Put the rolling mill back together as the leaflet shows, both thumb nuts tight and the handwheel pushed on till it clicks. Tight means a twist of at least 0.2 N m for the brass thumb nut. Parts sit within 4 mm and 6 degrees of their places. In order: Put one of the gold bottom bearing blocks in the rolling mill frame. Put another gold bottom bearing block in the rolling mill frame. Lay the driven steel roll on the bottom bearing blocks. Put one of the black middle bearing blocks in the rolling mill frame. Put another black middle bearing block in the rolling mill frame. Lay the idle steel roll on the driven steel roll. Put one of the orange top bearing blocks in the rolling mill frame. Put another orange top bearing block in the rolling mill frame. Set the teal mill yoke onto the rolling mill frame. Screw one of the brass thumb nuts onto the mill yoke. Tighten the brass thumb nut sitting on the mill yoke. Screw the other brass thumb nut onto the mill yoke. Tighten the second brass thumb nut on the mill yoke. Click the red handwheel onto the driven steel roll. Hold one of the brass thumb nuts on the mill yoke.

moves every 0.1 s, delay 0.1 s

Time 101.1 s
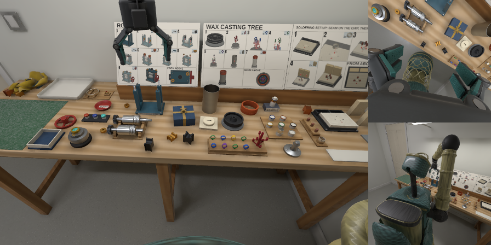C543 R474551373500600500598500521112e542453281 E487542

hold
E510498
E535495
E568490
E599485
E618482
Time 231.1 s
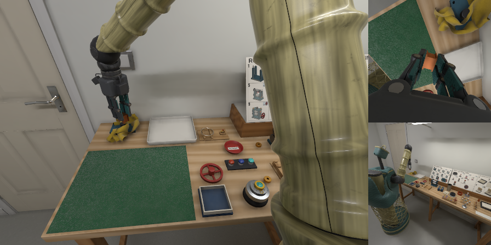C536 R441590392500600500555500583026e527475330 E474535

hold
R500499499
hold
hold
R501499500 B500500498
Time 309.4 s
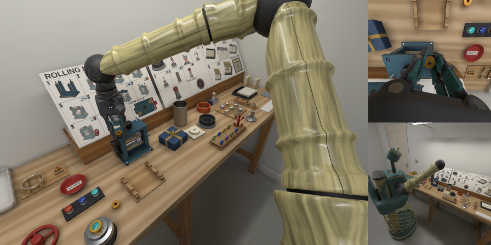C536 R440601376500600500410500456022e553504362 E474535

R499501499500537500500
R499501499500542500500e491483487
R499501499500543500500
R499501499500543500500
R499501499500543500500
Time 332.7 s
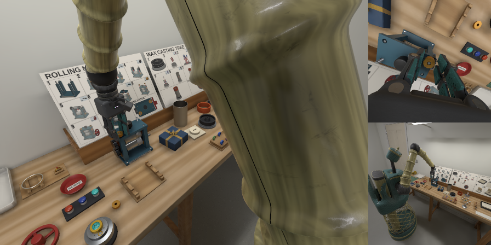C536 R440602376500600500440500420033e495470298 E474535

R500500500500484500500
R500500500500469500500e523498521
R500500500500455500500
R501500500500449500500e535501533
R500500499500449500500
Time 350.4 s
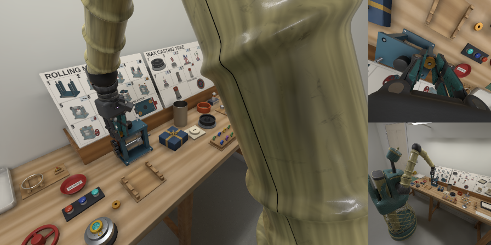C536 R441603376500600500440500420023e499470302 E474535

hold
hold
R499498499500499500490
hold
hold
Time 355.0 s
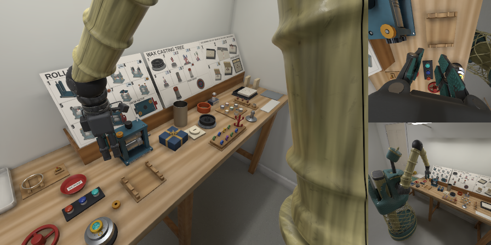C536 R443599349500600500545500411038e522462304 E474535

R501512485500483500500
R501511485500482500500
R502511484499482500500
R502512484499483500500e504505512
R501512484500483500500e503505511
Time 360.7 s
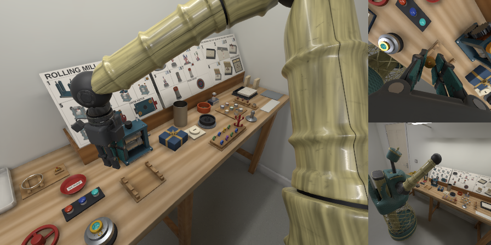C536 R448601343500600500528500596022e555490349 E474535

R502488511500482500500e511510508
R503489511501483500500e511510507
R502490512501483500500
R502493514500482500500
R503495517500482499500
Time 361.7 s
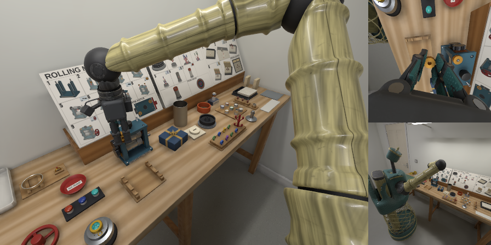C536 R451592360500600499461501592022e567502358 E474535

R502495518501482500500e506511507
R503496518501482500500
R503496518500483500500
R503495518500483500500
R502496518500482500500
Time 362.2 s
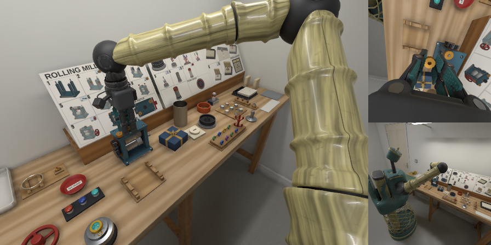C536 R452590370500600499432500573022e570509362 E474535

R503496518500482500500e504512506
R503496517501482500500e505512506
R502497517501483500500
R501498517500483500500
R499499517500482500500
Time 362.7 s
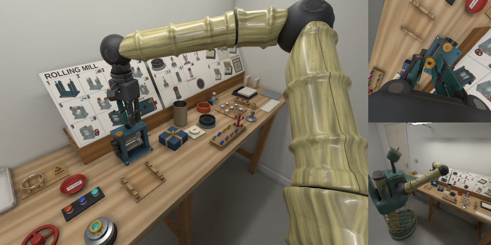C536 R454588380500600500411500546022e572514366 E474535

R498502516500482500500
R497502515500482500500e497511507
R497501515501482500500e497511507
R498502515501483500500e497510506
R498502515500483500500
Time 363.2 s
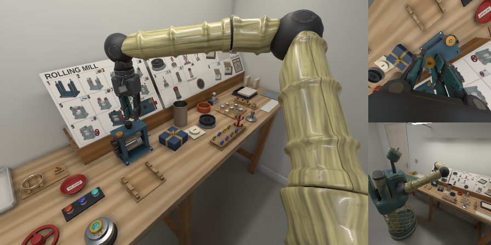C536 R453589389500600500401500513022e571520369 E474535

R497502516500482500500
R497502515500483500500
R498501508501490500500
R499500502
hold
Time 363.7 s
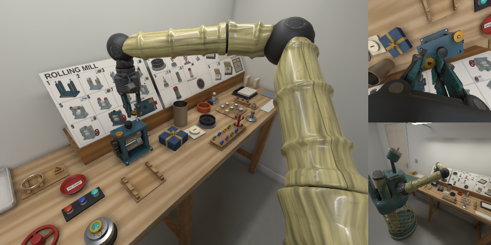C536 R452590396500600500401500487022e569524371 E474535

R500499499
R500500501500499500500
R499501507500492500500
R497502513499485500500e497511506
R496505514500483500500e496513507
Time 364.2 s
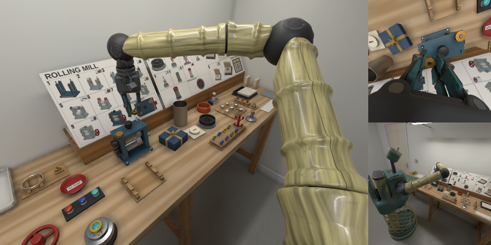C536 R452590398500600500402500478022e569524372 E474535

R497507512500483500500
R498508507500484500500
R499508504501486500500
R500506503501490500500
R500503501500495500500
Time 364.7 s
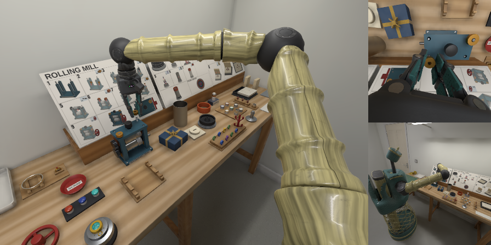C536 R451594403500600500413500451022e567530374 E474535

hold
hold
hold
Re500495498
Re497481492
R499500499e494469486
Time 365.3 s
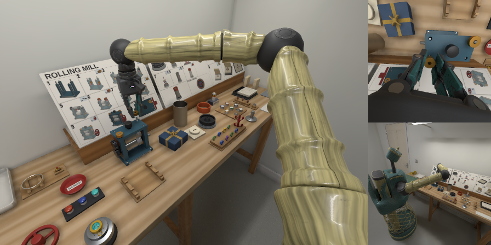C536 R451595403500600500414500449022e567529374 E474535

Re492465483
Re490466483
Re489467482
Re487468481
Re486469480
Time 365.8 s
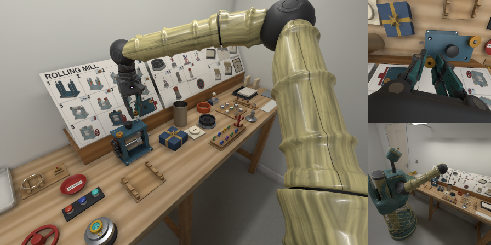C536 R451595403500600500414500449022e562512366 E474535

Re484470479
Re482470479
R500499500e481472479
Re479474478
Re478476477
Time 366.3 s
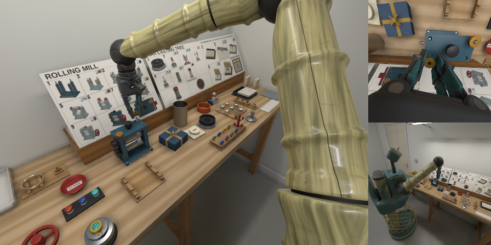C536 R451595403500600500414500449022e552496355 E474535

Re477476476
Re476478477
Re474480477
Re474483477
Re481488483
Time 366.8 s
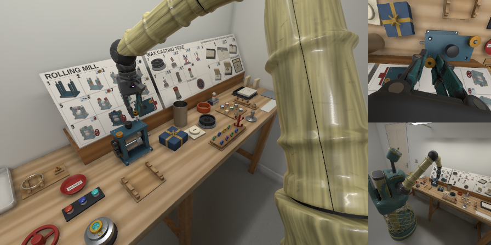C536 R451595403500600500414500449022e539484342 E474535

hold
hold
hold
R500500499500499500500
R500501499500497500500
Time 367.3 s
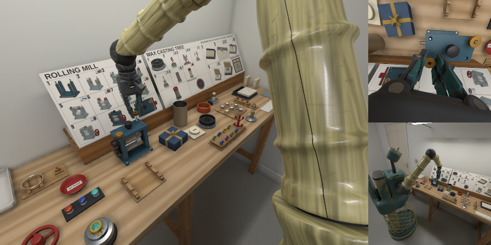C536 R451595403500600500414500449022e534481338 E474535

R500503500500494500500e509507509
R500505501500491500500e515512515
R501507501500489500500e514512515
R500506500500490501500e514512515
R499503499500493501500e512511513
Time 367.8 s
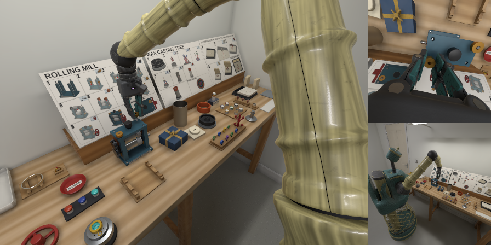C536 R451597403500600500422500438022e539484343 E474535

R500502500500496500500e509508510
Re504505506
hold
hold
hold
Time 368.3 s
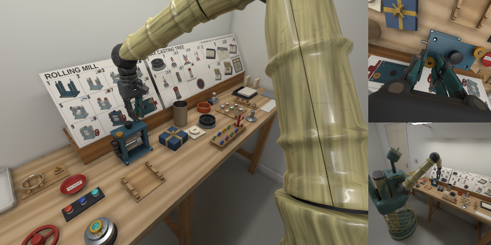C536 R451599403500600500426500432022e543488347 E474535

R500500500
R501501500
R501502500
R500502500
R500503500
R500504499
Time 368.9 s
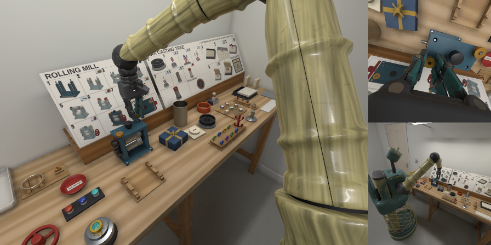C536 R451599403500600500426500432022e544488348 E474535

R500504499
R500503500
R501502500
hold
hold
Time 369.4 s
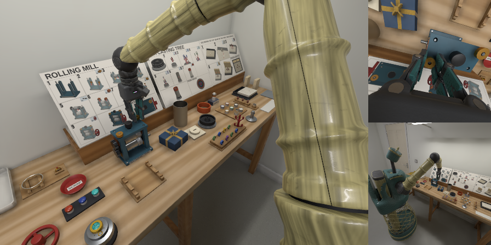C536 R451601403500600500426500432022e543489348 E474535

R501502500499507500500
R501502500499516500500
R501502500500528499500
R501502500500539499500
R501502500500544499500
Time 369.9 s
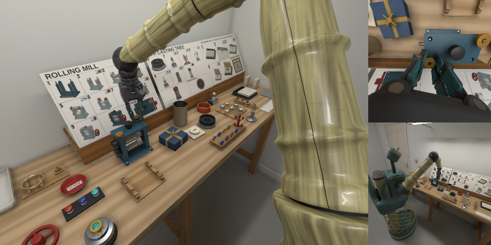C536 R451601404499600500409499459022e540487346 E474535

R501502500500546499500
R501502500500546499500
R501502500500546499500e468488476
R501502500500545499500
R501502500500545499500
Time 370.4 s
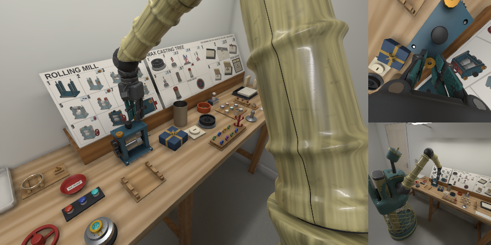C536 R451601404499600500409499543022e526479335 E474535

R501502500500545499500
R501502500500545499500
R501502500500546499500e463497476
R501502500500546499500
R501502500500545499500
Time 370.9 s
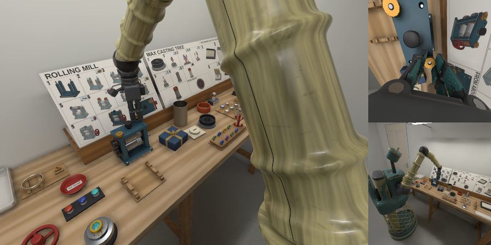C536 R451601404499600500473500596022e510476323 E474535

R501502500500545499500
R501502500500545499500
R501502500499546499500e471506483
R501502500499546499500e482505491
R501502500500545499500e497501500
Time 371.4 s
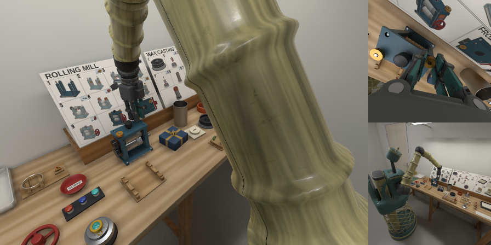C536 R451601404499600500556501583022e494477313 E474535

R501502500500545499500e501500503
R501502500499546499500e498501501
R501502500499546499500e497502499
R501502500500545500500e498501499
R501502500500545500500e499500499
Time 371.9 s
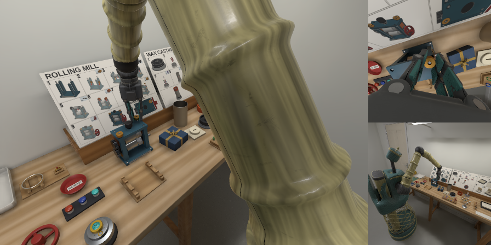C536 R451601404500600500599500512022e493477312 E474535

R501501500500545500500e499500500
R501501500500545500500e498501499
R501501500500545500500e502500502
R501501500500546500500e503500503
R502501500500546500500e500500501
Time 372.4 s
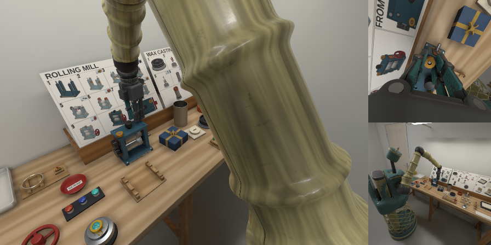C536 R451601404500600500574500433022e492477312 E474535

R501501500500545500500e498501500
R501501500500545500500e498501500
R501501500500545500500e499501500
R501501500500545500500e499501500
R501501500500545500500e498501500
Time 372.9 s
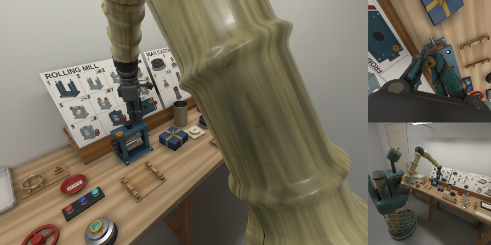C536 R451601403500600500497500400022e492477312 E474535

R501501500500543500500e496501498
R501501500500534500500
R501501500500521500500e496501498
R501501500500511500500
hold
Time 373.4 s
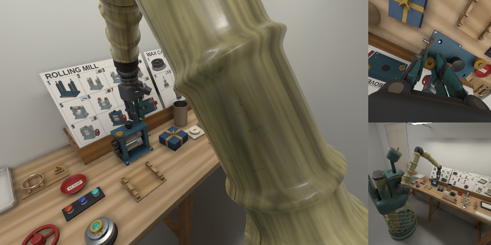C536 R451601404500600500441500419022e490478310 E474535

R500501500
R501501500
R501501500500500500514
R501501500500500500511
hold
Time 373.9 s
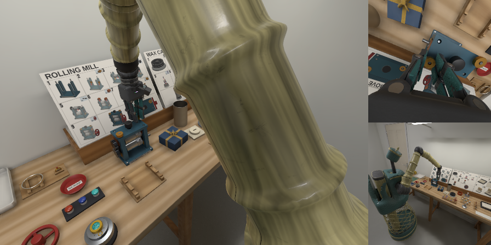C536 R451601403500600500440500420028e490478310 E474535

hold
R499499500500499499500
R499499500500493499500
R500499499500484500500
R501499499500469500500e525494515
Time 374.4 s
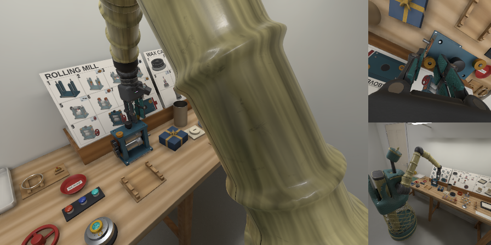C536 R451601403500600500446500416033e490478311 E474535

R500499499500456500500
R499500500500451500500
R499500500499449500500
R500499500499450500500e538501526
R501500500500450501500
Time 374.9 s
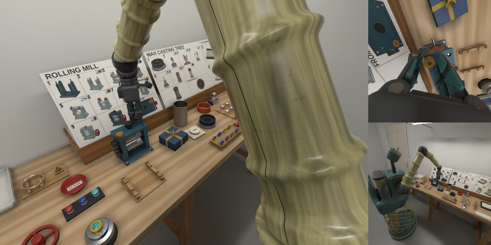C536 R451601403501600500529500404033e506476321 E474535

R501500500500450501500
R500499499500450500500e535508524
R499499499500449500500
R501500500500449500500
R501500501500450500500e531514525
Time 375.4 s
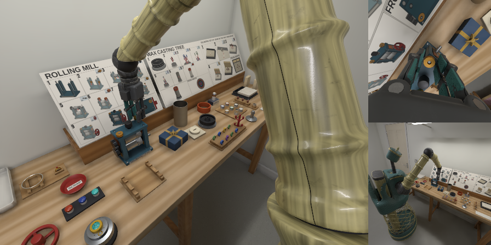C536 R451601403500600500596500471033e526479334 E474535

R499500500500450500500
R500501500500450500500
R500500500500449500500e527519524
R500500499499450500500
R500500500500450500500
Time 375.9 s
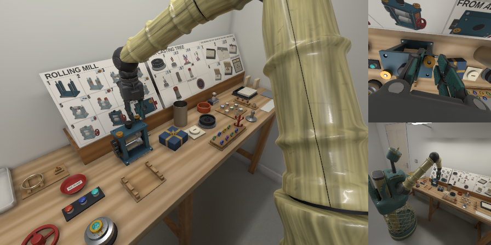C536 R451601404500600500578500563033e542488347 E474535

R499500500500449500500e521522520
R499499499500450500500
R500501500500450500500
R500501500500449500500e516522518
R499500499500450500500
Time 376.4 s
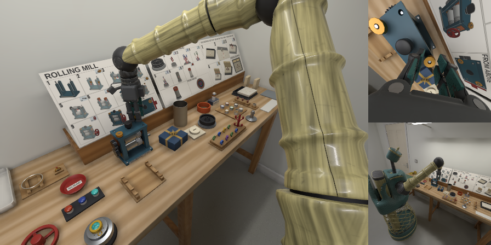C536 R451601404500600500492500600033e553499357 E474535

R500500500500450500500e514522515
R500500499500450500500
R500500500500449500500
R500501500500449500500e510520512
R499500499500449500500
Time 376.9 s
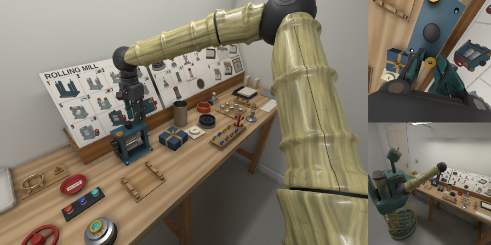C536 R451601404500600500413500549033e560510365 E474535

R500500500500450500500e508519510
R500500500500450500500
R500500500500449500500e506519509
R499500499500452500500
R499501500500464500500
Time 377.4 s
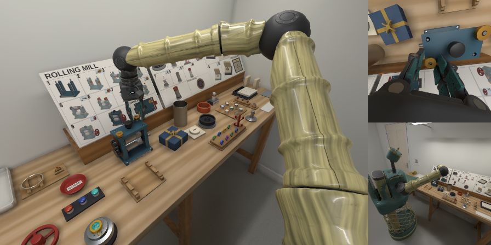C536 R451601404500600500410500456033e565520370 E474535

R499500500500478500500
R500499500500490500500
hold
hold
R499500499500500500486
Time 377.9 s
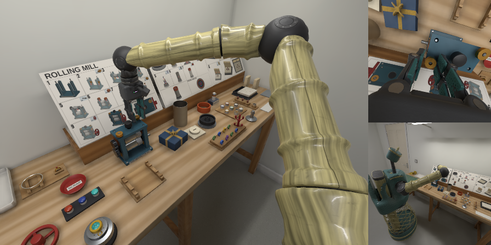C536 R451601404500600500427500432033e565523372 E474535

R499500499
hold
hold
hold
R501500501500501499496
hold
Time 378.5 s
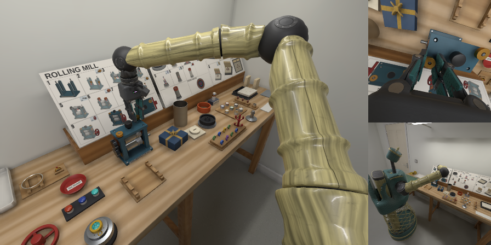C536 R451601403500600500427500432022e565523372 E474535

R501500501500500500500
hold
R501500501500501500500
R501500500500507500500e501501501
R501501500500516500500
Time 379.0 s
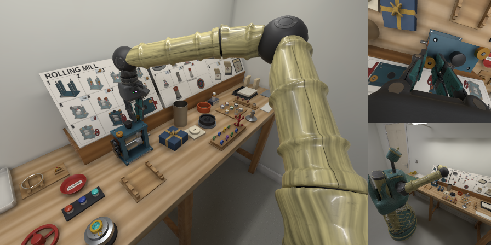C536 R451601404500600500425500434022e565523372 E474535

R501501500500528500500
R501500500500539499500e496488494
R501501500500544499500
R501501500500545499500e494485493
R501501500500546499500
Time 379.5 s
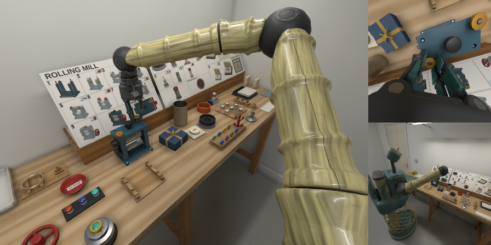C536 R451601404499600500400499492022e564519370 E474535

R501501500500546499500e493484491
R501501500500546499500
R500501500500545499500e491483490
R500501499500545499500
R500501499500545499500e489483489
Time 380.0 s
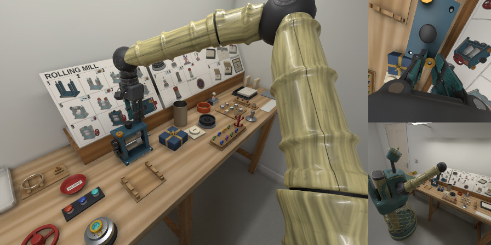C536 R451601404499600500429500570022e560510365 E474535

R501501499500545499500
R500501499500545499500
R500500499500545499500e486481487
R500500500500545499500
R501500500500546500500
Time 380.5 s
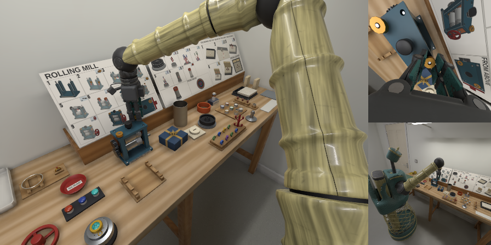C536 R451601404500600500507500600022e554500358 E474535

R500500500500546500500e483482485
R501500500500545499500
R501500500500545499500
R501500500500545499500e480483482
R501500500500544499500
